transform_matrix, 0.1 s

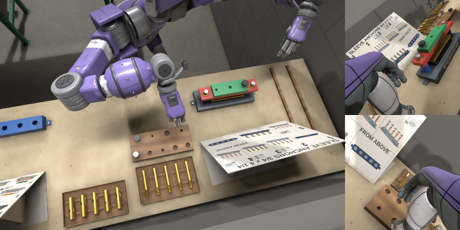R 474 -160 158, 0 0 -100, 98 -21 0, 43, tips 15 18 124, 24 76 125, 7 76 125, -10 40 66. L 491 391 172, 12 -17 -98, -56 80 -21, 46, tips 15 -16 124, 23 -78 125, 7 -77 126, -10 -40 66. Base. Camera 657 -340 920, -23 21 -95, 56 82 4
right matrix: 0.214 0.977 0.003 0.474 0.977 -0.214 0.001 -0.160 0.002 0.003 -1.000 0.158; gripper: 0.043; thumb: 0.015 0.018 0.124; index: 0.024 0.076 0.125; middle: 0.007 0.076 0.125; ring: -0.010 0.040 0.066
left matrix: -0.820 -0.560 0.123 0.491 -0.573 0.802 -0.171 0.391 -0.003 -0.210 -0.978 0.172; gripper: 0.046; thumb: 0.015 -0.016 0.124; index: 0.023 -0.078 0.125; middle: 0.007 -0.077 0.126; ring: -0.010 -0.040 0.066
base: 0.000 0.000 0.000

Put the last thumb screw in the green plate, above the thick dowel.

right matrix: 0.207 0.978 -0.001 0.466 0.978 -0.207 -0.002 -0.209 -0.003 -0.001 -1.000 0.147; gripper: 0.044
left matrix: -0.820 -0.560 0.122 0.491 -0.573 0.802 -0.169 0.391 -0.003 -0.209 -0.978 0.172; thumb: 0.015 -0.017 0.124; index: 0.023 -0.077 0.125; middle: 0.007 -0.077 0.125
